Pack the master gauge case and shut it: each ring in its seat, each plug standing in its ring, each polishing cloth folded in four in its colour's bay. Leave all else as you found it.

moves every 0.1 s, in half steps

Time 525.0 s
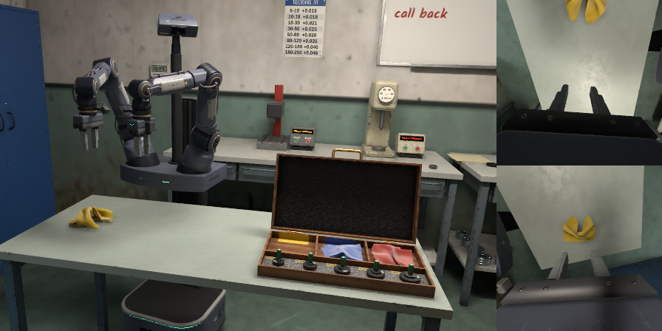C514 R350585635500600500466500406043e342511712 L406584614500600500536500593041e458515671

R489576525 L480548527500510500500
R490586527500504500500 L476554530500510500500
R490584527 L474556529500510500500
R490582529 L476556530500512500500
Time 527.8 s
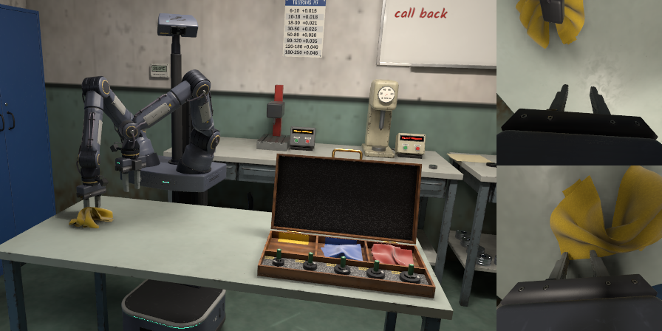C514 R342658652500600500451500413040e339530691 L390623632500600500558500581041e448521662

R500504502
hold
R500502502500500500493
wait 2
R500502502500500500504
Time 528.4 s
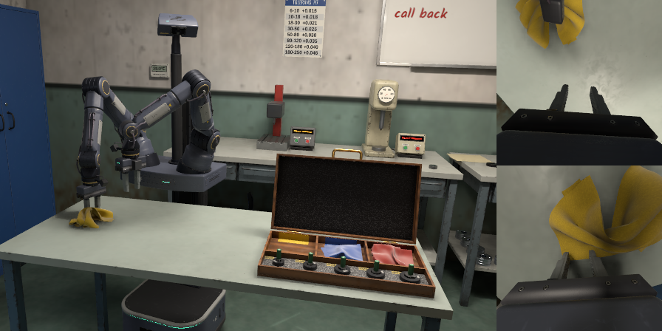C514 R342658652500600500451500413033e339530691 L390623632500600500558500581041e448521662

hold
hold
R501502504500500500495
hold
hold
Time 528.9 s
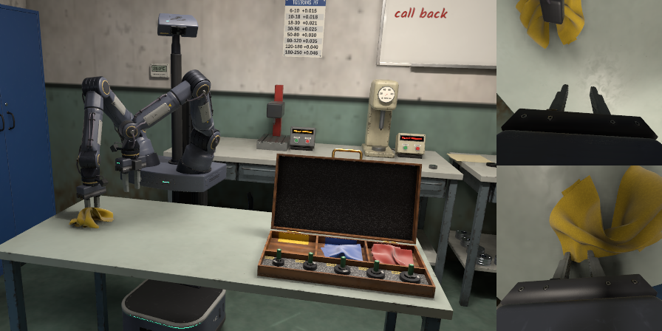C514 R342658652500600500451500413031e339530691 L390623632500600500558500581041e448521662

hold
R499502504500500500494
hold
hold
hold
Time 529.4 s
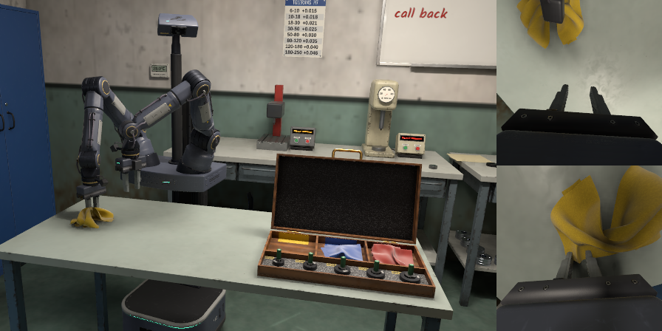C514 R342658652500600500451500413023e339530691 L390623632500600500558500581041e448521662

R501502504500500500495
hold
hold
R500502502500500500495
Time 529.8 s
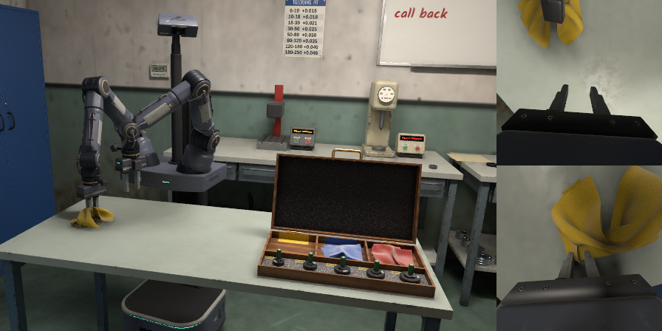C514 R342658652500600500451500413019e339530691 L390623632500600500558500581041e448521662

hold
R499502502500500500496
hold
R501502504500500500497
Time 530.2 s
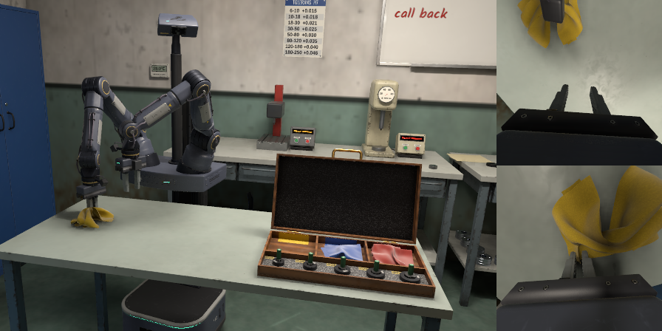C514 R342658652500600500451500413006e339530691 L390623632500600500558500581041e448521662

hold
R500502502500500500495
hold
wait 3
R499500504
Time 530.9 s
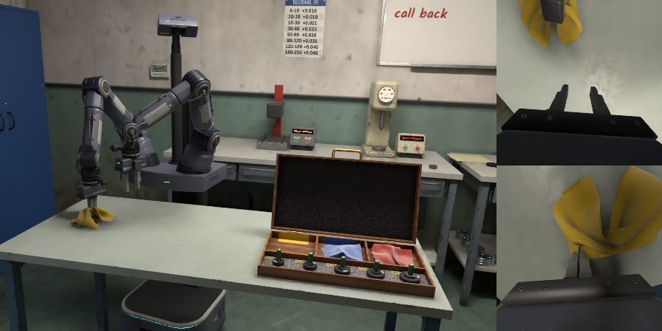C514 R342658652500600500451500413002e339530691 L390623632500600500558500581041e448521662

R499496504
R501494504
R502488501
R502482501
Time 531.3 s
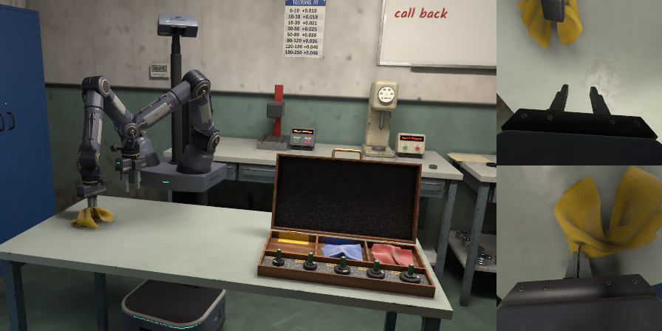C514 R342657652500600500451500413002e339530691 L390623632500600500558500581041e448521662

R500478502
R501474504
R502472508500502500500
R505470513500506500500
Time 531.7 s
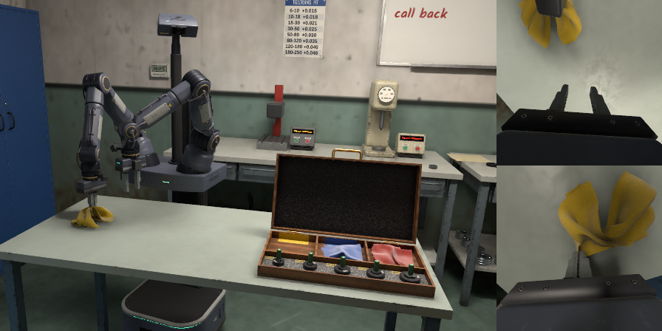C514 R342652653500600499451500413002e339526695 L390623632500600500558500581041e448521662

R507468521500512500500
R508466525500516500500
R509466531502518500500
R512466532502520500500
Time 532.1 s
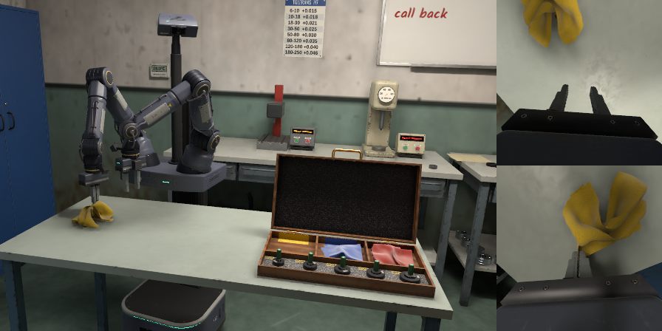C514 R343645657500600500442500419002e340520700 L390623632500600500558500581041e448521662

R512466532500520500500
R512466534500518500500
R512466534500518500500
R514466534500518500500
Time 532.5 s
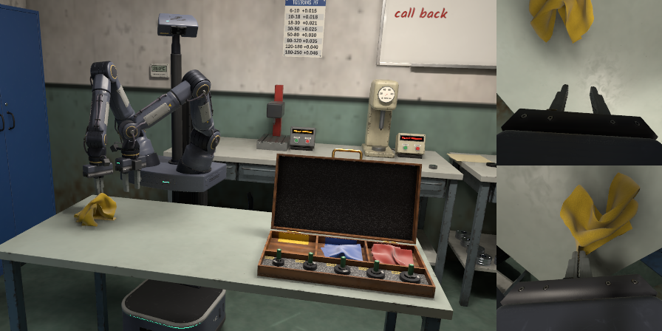C514 R346638664500600499431500427002e343514708 L390623632500600501558500581041e448521662

R514466532500518500500
R513464530502518500500
R513466530502518500500
R511468530500518500500
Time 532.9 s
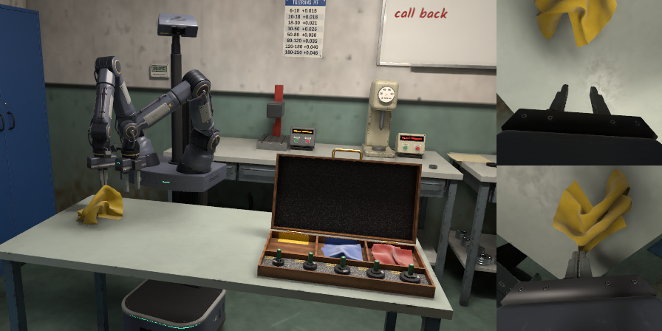C514 R348631670501600500422500437002e344509716 L390623632500600501558500581041e448521662

R508474527500516500500
R507480519500512500500
R504488509
hold
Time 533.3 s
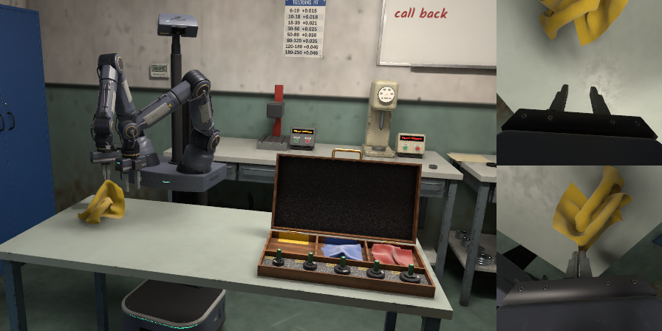C514 R350627674501600500417500444002e345506722 L390623632500600500558500581041e448521662

hold
R500500502
hold
hold
hold
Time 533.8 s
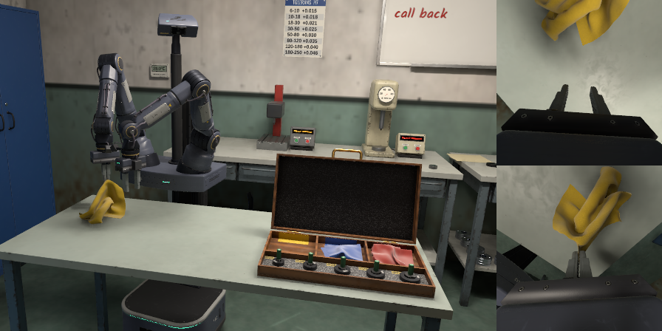C514 R350627674501600500417500444002e345506722 L390623632500600500558500581041e448521662

L499500502
L495504505500506500500
L490508511500514500500
L483514516500524500500
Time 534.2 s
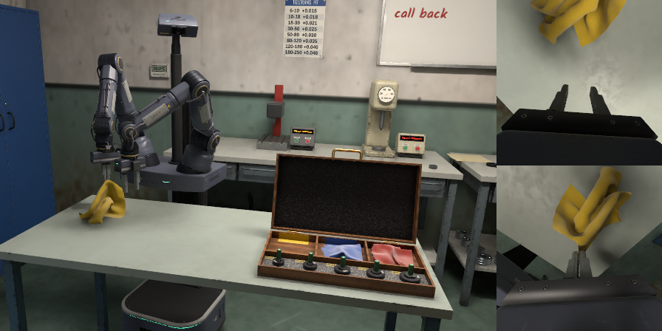C514 R350627674501600500417500444002e345506722 L388624633500600501564500577041e447522661

L477518518502532501500
L474522521502536501500
L476522520502534501500
L474524521502536501500
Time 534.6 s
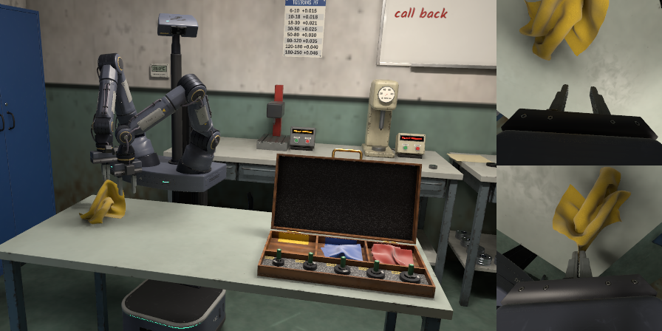C514 R350627674501600500417500444002e345506722 L383629636499600503581499559041e444525658

L474524519504536501500
L476524518504534501500
L476522518502534501500
L476522518502534501500
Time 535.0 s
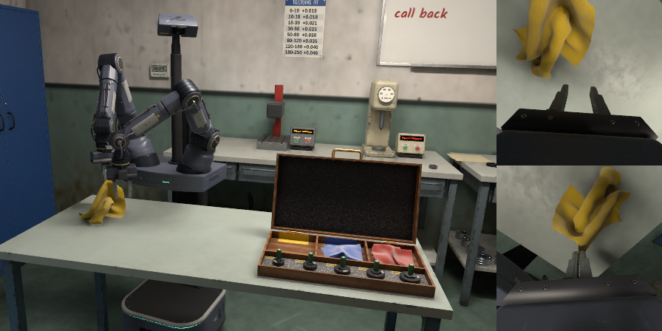C514 R350627674501600500417500444002e345506722 L378634640500600505593498537041e440530655

L474524521502534501500
L476522520502534501500
L476522522503536503500
L476522520503536503500
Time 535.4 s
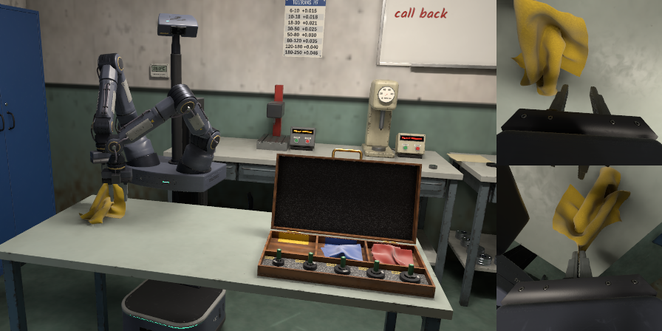C514 R350627674501600500417500444002e345506722 L372639643500600508599499513041e436535652

L476524520502534501503
L476522520504534501500
L477522518504534501500
L481518515502528501500
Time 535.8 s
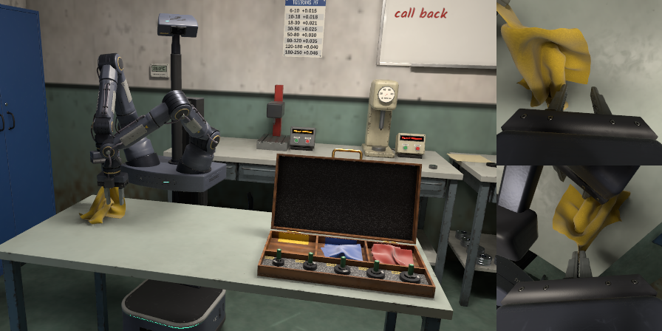C514 R350627674501600500417500444002e345506722 L367644647502599510599500488044e431541649

L486514511500520502496
L493506506500510500500
L499500502500504500500
L500498502500500500506
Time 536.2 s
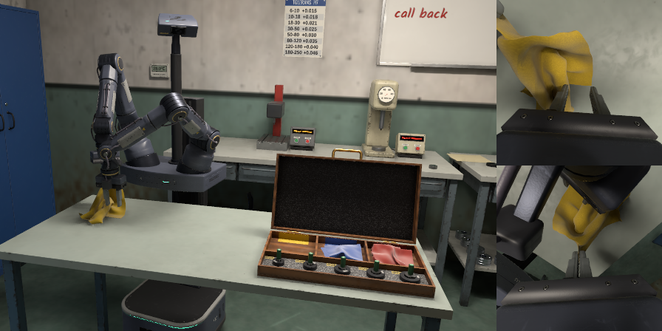C514 R350627674501600500417500444002e345506722 L366645648502599510598500481040e429543649

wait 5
L502500501
hold
hold
hold
L509506502
L515512501500500500503
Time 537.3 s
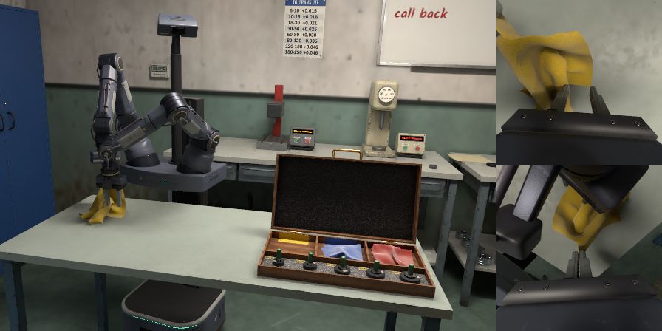C514 R350627674501600500417500444002e345506722 L366646648502599510598500482040e429543648

L520522499
L523526501
L521528501
L513526501500502500495
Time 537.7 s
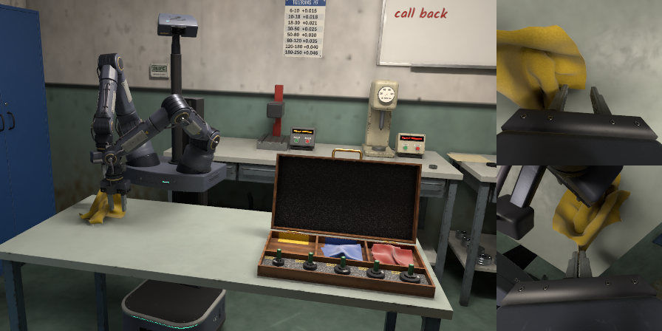C514 R350627674501600500417500444002e345506722 L370651648502599511598500482043e431545647

L506528501
L502526501
L495518503499500502505
L488508503
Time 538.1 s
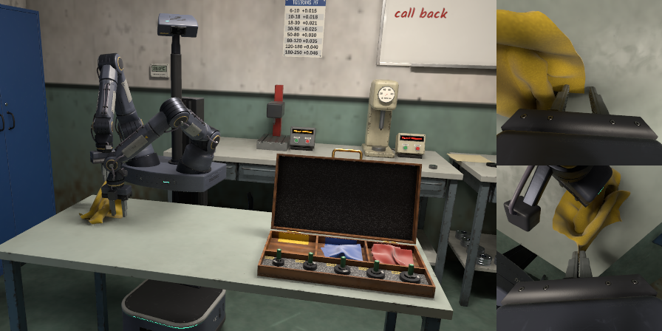C514 R350627674501600500417500444002e345506722 L371656647502599511598500481038e429548646

L485502506500500500500
L485500506
L487500505
L490502502
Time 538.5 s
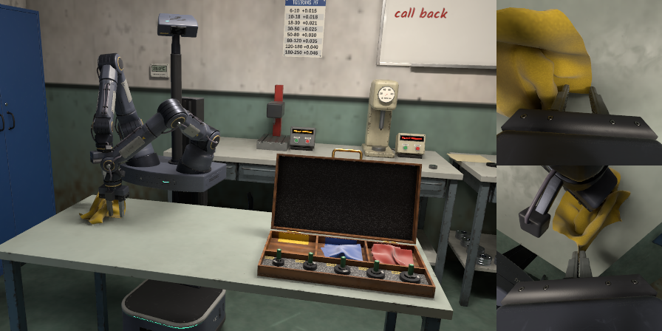C514 R350627674501600500417500444002e345506722 L368657648502599511598500481038e427549646

L494504501
L497506503
L499508502
L500508502
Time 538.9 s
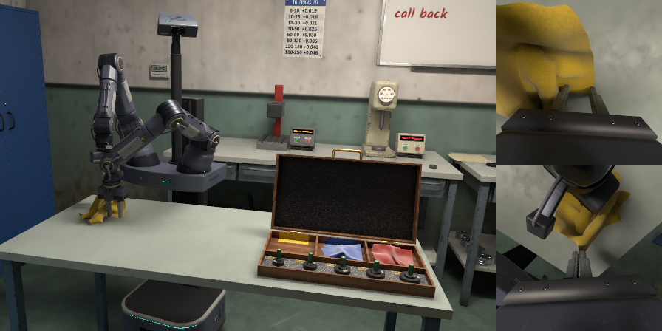C514 R350627674501600500417500444002e345506722 L367658648502599511598500481038e426550646

L502508501500500500494
hold
hold
hold
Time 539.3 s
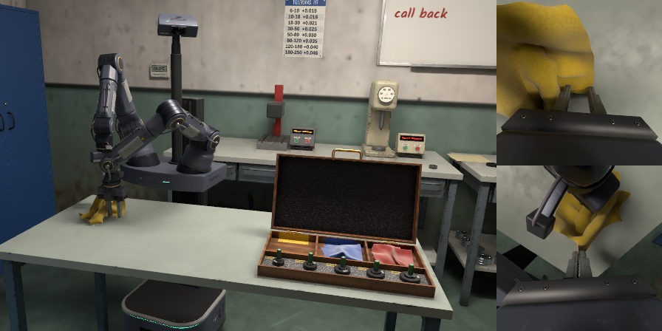C514 R350627674501600500417500444002e345506722 L366658648502599510598501481032e426550646

R500498502 L502508501500500500495
hold
L505508503500500498495
hold
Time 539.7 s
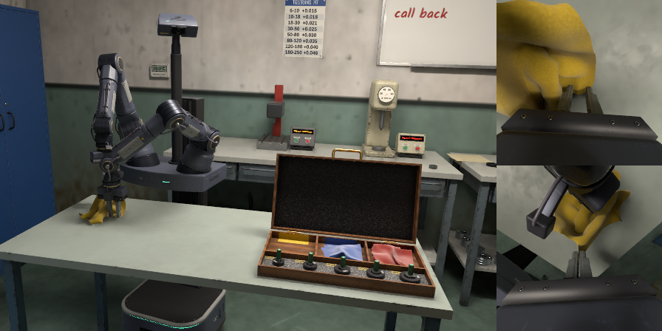C514 R350627674501600500417500444002e345506722 L366658648501599510598501481024e426550646

L505508503500500498494
hold
L505508503500500500494
hold
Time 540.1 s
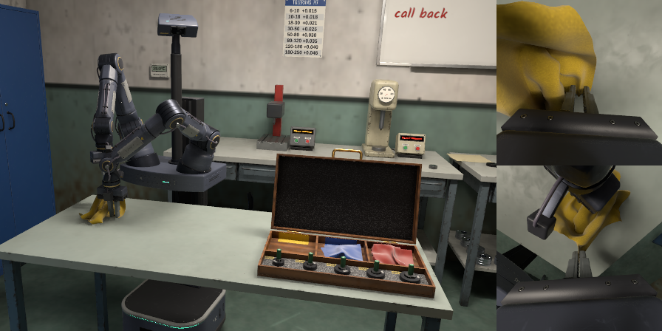C514 R350627674501600500417500444002e345506722 L366658648501599510598501481014e426550646

L505508503500500498496
hold
L504508501502500500497
hold
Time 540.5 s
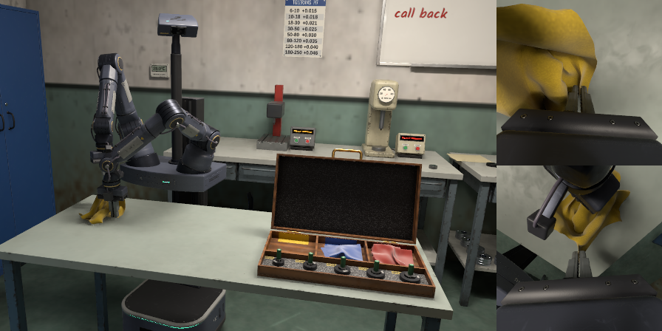C514 R350627674501600500417500444002e345506722 L366658648502599510598500481005e426550646

L505508503500500500495
hold
hold
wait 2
L504506501
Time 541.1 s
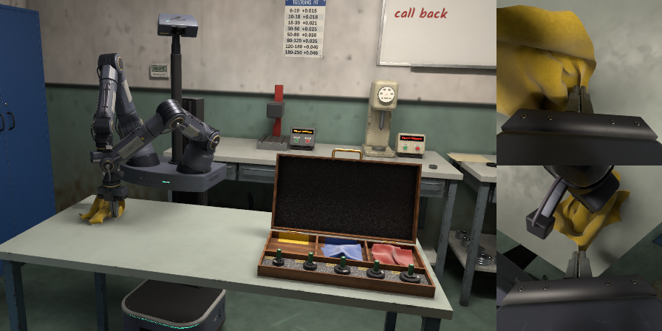C514 R350627674501600500417500444002e345506722 L366658648501600510598501481002e426549646

L504502501
L504498501
L503492503
L503484503
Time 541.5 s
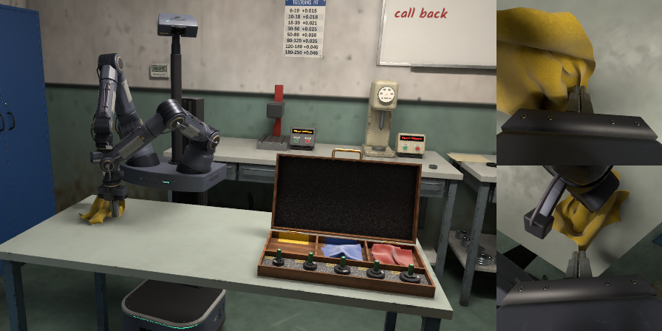C514 R350627674501600500417500444002e345506722 L367657648502599510598500481002e426549646

L502476501
L502472500
L505468497500498500500
L510464491500494500500
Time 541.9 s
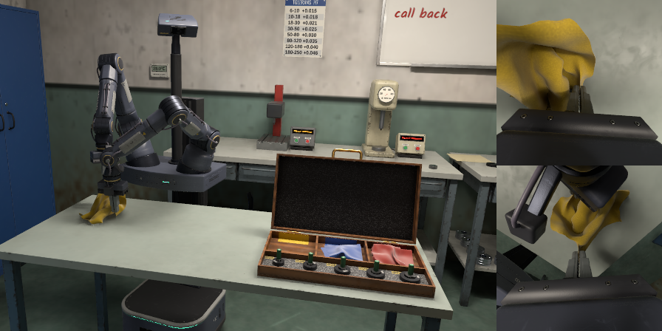C514 R350627674501600500417500444002e345506722 L367651647501599510598500482002e428546647

R505494503 L515462486500490498500
R511488502 L517462486498488499500
R516480500 L519460483498486500500
R521476501500502500500 L520458481498486500500
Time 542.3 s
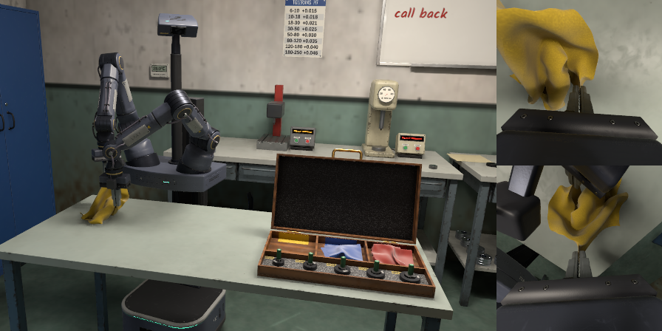C514 R352624674501600500417500444002e346505724 L371643644501600509600500491002e433540649

R521474501 L522458480498486500500
R519474502 L524458482498486500500
R520474499e513494513 L524458482498486500500
R522474497500502500500e515494511 L524456480498486499500
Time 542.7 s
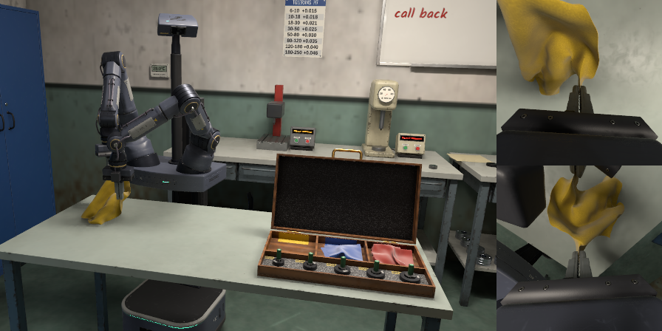C514 R356619674501600499417500445002e347504727 L376634640500600508600500501002e440535651

R522474497e511496510 L522458480498486499500
R520476499e505496511 L520458481498486500500
R521474501e503496512 L520458481498486500500
R521474501500502500500 L523458482498486499500
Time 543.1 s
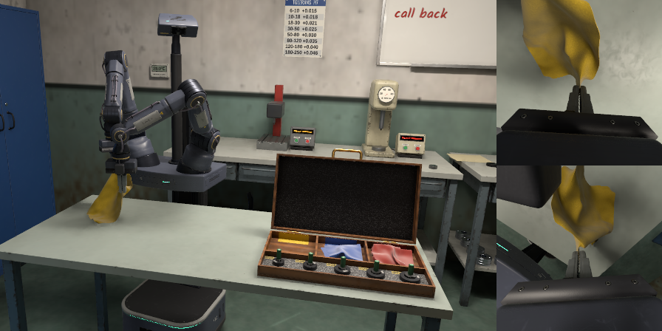C514 R360614673500600500416500445002e349503730 L380626635499600506599500511002e445530654

R520474499 L524458482498486499500
R520474499 L529460483498486500500
R520474499 L531462484498486500500
R519472502 L532462486498488499500
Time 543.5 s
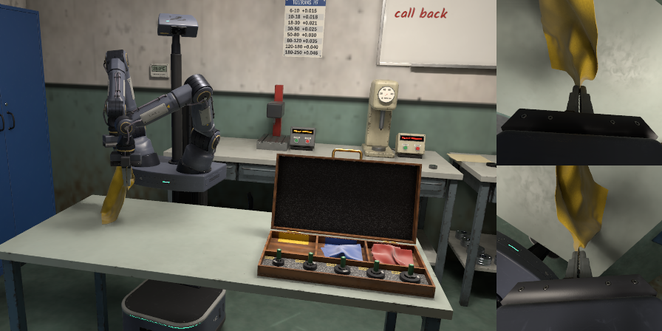C514 R364609673500600500416500446002e349502733 L386618632499600505598500521002e450526658

R519474502500502500500 L532462488498488499500
R521474501 L534462486498486499500
R522476499 L536462485500486500500
R520476499 L536462487500486498500
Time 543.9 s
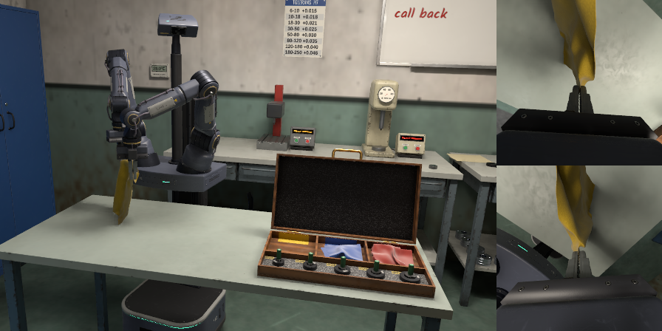C514 R369603672500600500416500446002e349501735 L393610628499600504595500530002e456522662

R520476499500502500500 L534464486498486499500
R518474500 L532464486498486499500
R518474500 L533464484498488500500
R520474499 L533464484498488499500
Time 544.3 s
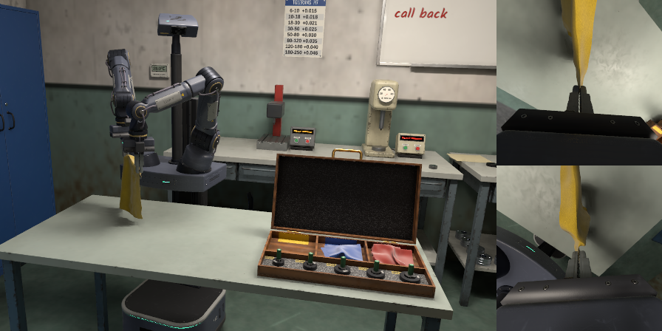C514 R372598672500600500415500447002e350501737 L400603625499600502592500539002e460518666

R522476499500502500500 L534464486498486499500
R520474499 L534464488498486499500
R520474499 L536462487498486500500
R521476501 L535462490498488500500
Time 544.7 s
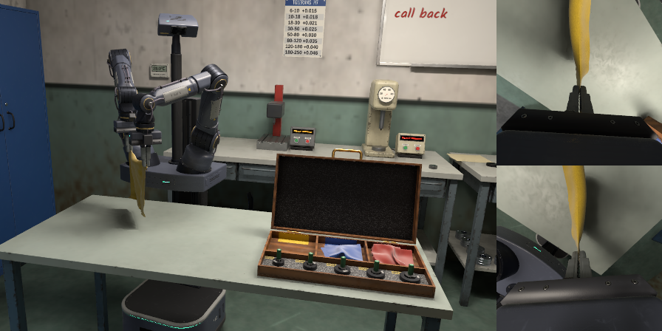C514 R377593671500600500415500448002e351501737 L407595622499600500588501548002e464516671

R516482500 L529470491500490498500
R510486500 L519476493500492498500
R504492501 L510488498
hold
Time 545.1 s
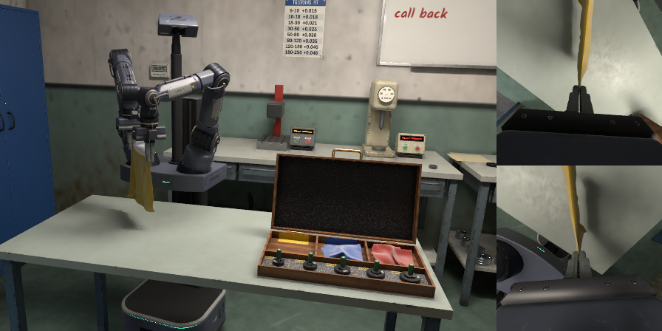C514 R379591671500600500415500448002e352501738 L411591620500600500586500552002e466514673

hold
hold
hold
hold
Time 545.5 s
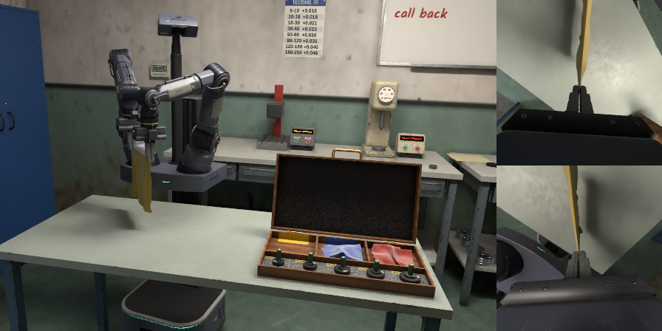C514 R379591671500600500415500448002e352501738 L411591620500600500586500552002e466514673

L499498502
R499500502
hold
L499498502
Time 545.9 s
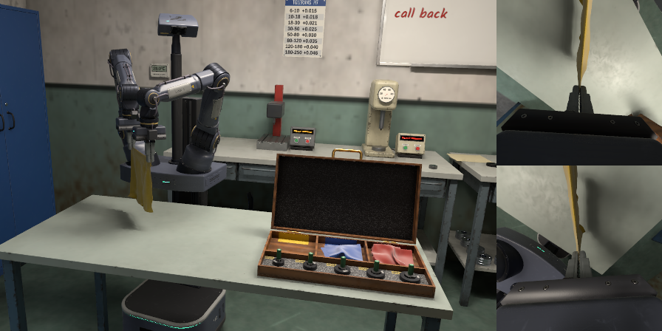C514 R379591671500600500415500448002e352501738 L411591620500600500586500552002e466514673

R499498502
hold
hold
hold
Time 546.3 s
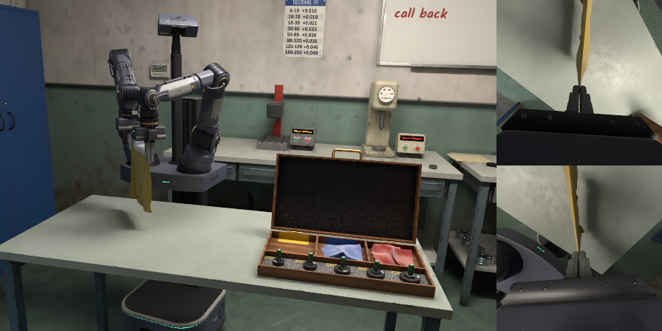C514 R379591671500600500415500448002e351501738 L411591620500600500586500552002e466514673

hold
hold
hold
R506506507 L506506507
R511512512 L513512511
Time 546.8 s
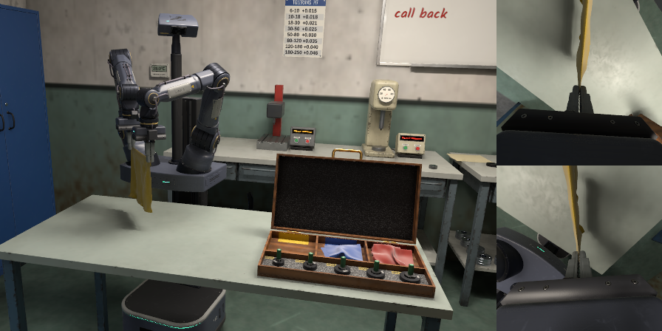C514 R379591671500600500415500448002e352501738 L411592621500600500586500551002e466514673

R518522516 L522520515
R525526519 L529526518
R527530520 L529530518
R525530519 L525530517
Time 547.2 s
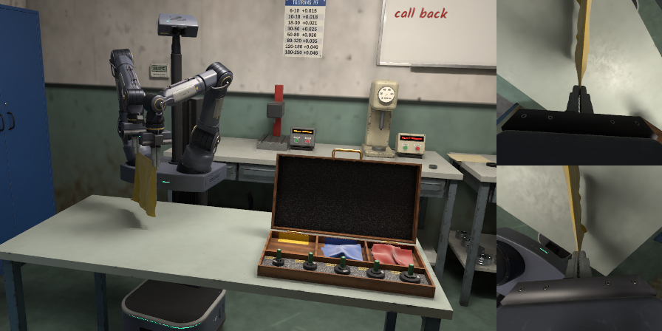C514 R384597674500600500415500448002e354501737 L416597624500600500586500551002e469513676

R514532515 L515530511e512504499
R504530507 L503530505e505508488
R494530501 L494528501
R489528496 L489528496
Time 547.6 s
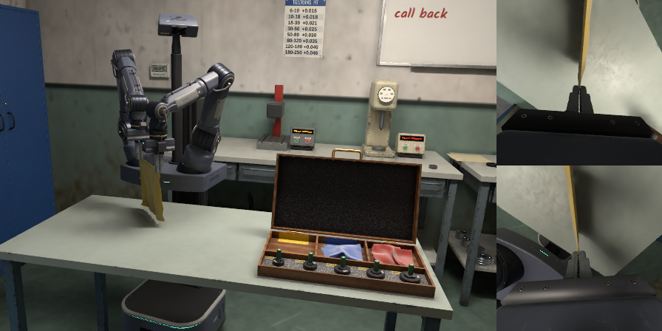C514 R385603676500600500415500448002e356501734 L418604625500600500586500552002e470514674

R484528493 L484526493
R480524492 L481524490
R474522488500502498500 L476520487
R469518483501502498500 L471518482500500498500
